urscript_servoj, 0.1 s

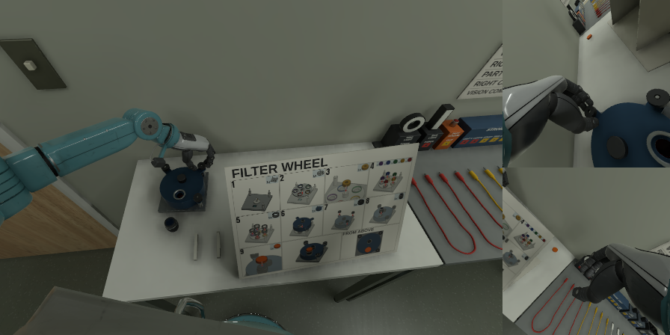R joints 40 57 5 99 71 -98 -11, 467 -438 343, 0 0 -100, 92 39 0, 34, tips 15 22 125, 24 72 125, 6 71 125. L joints 53 47 -64 80 81 -47 -29, 525 246 69, -1 1 -100, -63 77 2, 24, tips 15 -27 125, 24 -67 125, 6 -66 126. Torso joints 371. Base. Head 10 52. Camera 121 14 620, 60 11 -79, 18 -98 0
servoj([0.6917, 0.9882, 0.0907, 1.7348, 1.2428, -1.7117, -0.1955]) # right
rq_move(163) # right
set_thumb([0.015, 0.022, 0.125]) # right
set_index([0.024, 0.072, 0.125]) # right
set_middle([0.006, 0.071, 0.125]) # right
servoj([0.9177, 0.8217, -1.1128, 1.4048, 1.4136, -0.8133, -0.5132]) # left
rq_move(190) # left
set_thumb([0.015, -0.027, 0.125]) # left
set_index([0.024, -0.067, 0.125]) # left
set_middle([0.006, -0.066, 0.126]) # left
set_torso([0.371])
set_base([0.000, 0.000, 0.0000])
set_head([0.1806, 0.9094])

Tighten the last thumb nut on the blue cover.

servoj([0.6928, 0.9886, 0.0900, 1.7349, 1.2423, -1.7122, -0.1953]) # right
set_thumb([0.015, 0.022, 0.124]) # right
servoj([0.8158, 0.8445, -1.0453, 1.5785, 0.9635, -0.7961, 0.1395]) # left
rq_move(183) # left
set_thumb([0.015, -0.025, 0.125]) # left
set_index([0.024, -0.068, 0.125]) # left
set_middle([0.006, -0.068, 0.126]) # left
set_base([0.000, 0.000, -0.0002])
